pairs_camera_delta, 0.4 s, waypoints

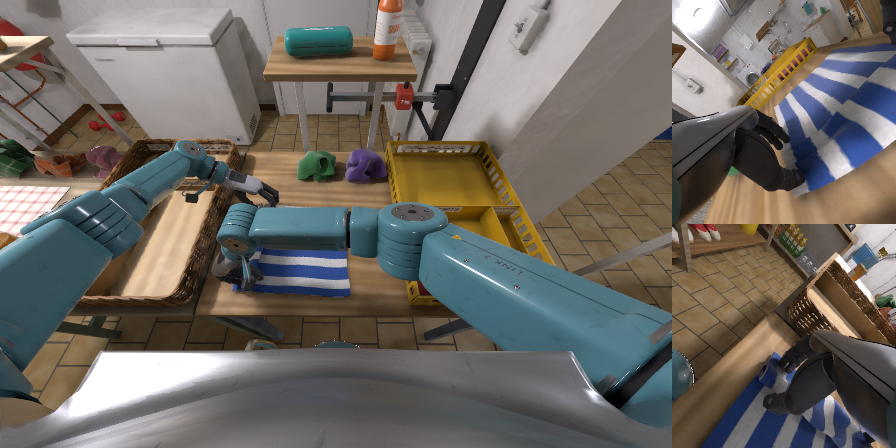R -222 136 565, 22 53 82, -97 12 19, 46, tips 15 16 125, 21 77 125, 4 78 125. L -221 -56 686, 21 53 82, -98 11 18, 46, tips 15 -16 124, 21 -77 126, 4 -77 126. Base. Head 0 57. Camera 580, 0 -54 -84

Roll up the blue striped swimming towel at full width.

R: position x=+8 y=-2 z=-3 rotation rx=+0.1 ry=-1.9 rz=+1.2 grip=-7 thumb thumb_x=+1 thumb_y=+4 thumb_z=+0 index index_x=+0 index_y=-3 index_z=+0 middle middle_x=+0 middle_y=-3 middle_z=+0 | L: position x=+8 y=-2 z=-3 rotation rx=+0.0 ry=+0.2 rz=-0.1 grip=-6 thumb thumb_x=+0 thumb_y=-4 thumb_z=-1 index index_x=+0 index_y=+4 index_z=+0 middle middle_x=+0 middle_y=+2 middle_z=-1 | base forward=+0 left=+0 turn_left=+0.0
